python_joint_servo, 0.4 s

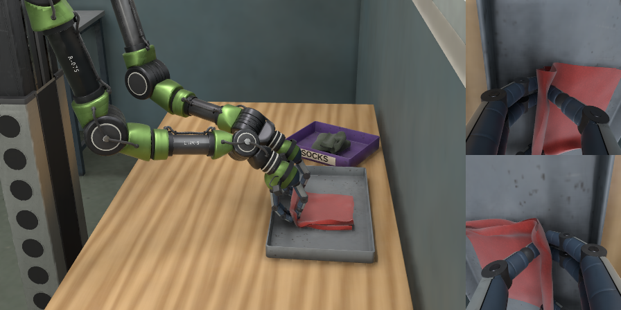R joints -21 8 74 -34 -32 -139, 606 -68 33, 28 0 -96, -96 -1 -28, 0, tips 0 -7 146, 12 10 147, -12 10 148. L joints -22 8 74 -36 -33 -136, 605 65 33, 28 0 -96, 96 1 28, 1, tips 0 10 145, 12 -8 147, -12 -8 147. Torso joints 738. Base. Camera 672 -1488 877, -14 89 -43, 99 14 -3
right.servo_j([-0.370, 0.135, 1.297, -0.592, -0.561, -2.421])
right.gripper.move(0.000)
right.move_thumb(0.000, -0.007, 0.146)
right.move_index(0.012, 0.010, 0.147)
right.move_middle(-0.012, 0.010, 0.148)
left.servo_j([-0.382, 0.139, 1.292, -0.625, -0.575, -2.371])
left.gripper.move(0.001)
left.move_thumb(0.000, 0.010, 0.145)
left.move_index(0.012, -0.008, 0.147)
left.move_middle(-0.012, -0.008, 0.147)
torso.move(0.738)
base.move(0.000, 0.000, 0.000)

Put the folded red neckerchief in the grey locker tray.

right.servo_j([-0.371, 0.132, 1.298, -0.595, -0.560, -2.420])
right.gripper.move(0.017)
right.move_thumb(0.000, -0.018, 0.146)
right.move_index(0.012, 0.017, 0.147)
right.move_middle(-0.012, 0.016, 0.147)
left.servo_j([-0.381, 0.136, 1.294, -0.624, -0.574, -2.373])
left.gripper.move(0.017)
left.move_thumb(0.000, 0.018, 0.146)
left.move_index(0.012, -0.016, 0.147)
left.move_middle(-0.012, -0.017, 0.147)
